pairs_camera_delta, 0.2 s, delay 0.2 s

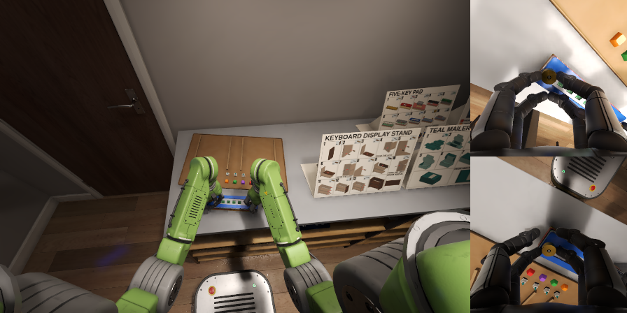R 94 202 757, 0 61 79, -86 41 -31, 23, tips 18 -20 146, 18 19 147, -18 19 147, -18 -19 147. L -99 195 763, 0 61 79, 82 -45 35, 19, tips 19 18 147, 18 -17 147, -18 -8 144, -18 6 143. Base. Head -6 52. Camera 775, 0 -61 -79

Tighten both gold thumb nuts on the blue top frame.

R: position x=+6 y=-6 z=+1 rotation rx=-0.1 ry=-15.2 rz=-19.5 grip=+8 thumb thumb_x=+0 thumb_y=-4 thumb_z=+0 index index_x=+0 index_y=+4 index_z=+0 middle middle_x=+0 middle_y=+4 middle_z=-1 ring ring_x=+0 ring_y=-4 ring_z=+0 | L: position x=+5 y=-4 z=+4 rotation rx=-0.1 ry=-15.4 rz=-19.7 grip=+7 thumb thumb_x=+0 thumb_y=+5 thumb_z=+0 index index_x=+0 index_y=-5 index_z=+0 middle middle_x=+0 middle_y=-6 middle_z=+0 ring ring_x=+0 ring_y=+6 ring_z=+0 | base forward=+0 left=+0 turn_left=+0.0 | head pan=-0.1 tilt=+0.0
